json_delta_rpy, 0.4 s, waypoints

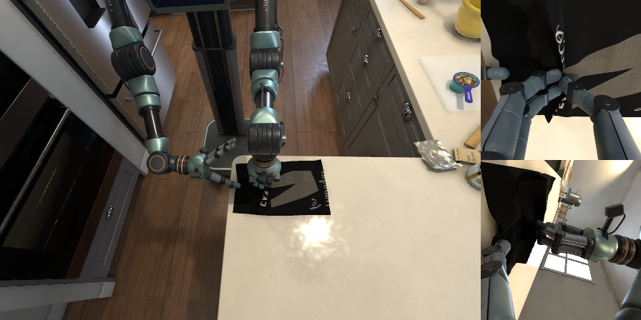R 579 160 994, 3 100 -8, -33 9 94, 126, tips 0 -74 146, 12 104 128, -12 103 128. L 602 244 954, 3 0 -100, 0 100 0, 0, tips 0 5 146, 12 -7 147, -12 -6 148. Camera 859 242 1586, -47 -11 -88, -6 99 -9

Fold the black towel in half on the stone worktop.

{"right": {"position": {"x": -0.1, "y": -0.3, "z": -1.2}, "rotation": {"roll": -0.1, "pitch": 0.1, "yaw": 0.0}, "thumb": {"thumb_x": 0.0, "thumb_y": -4.0, "thumb_z": -1.0}, "index": {"index_x": 0.0, "index_y": 0.3, "index_z": -0.4}, "middle": {"middle_x": 0.0, "middle_y": 0.1, "middle_z": -0.3}}, "left": {"position": {"x": -0.3, "y": 13.5, "z": 18.1}, "rotation": {"roll": 0.0, "pitch": 0.1, "yaw": 0.0}, "thumb": {"thumb_x": 0.0, "thumb_y": -14.1, "thumb_z": -6.9}, "index": {"index_x": 0.0, "index_y": 10.8, "index_z": -4.9}, "middle": {"middle_x": 0.0, "middle_y": 12.9, "middle_z": -5.9}}}
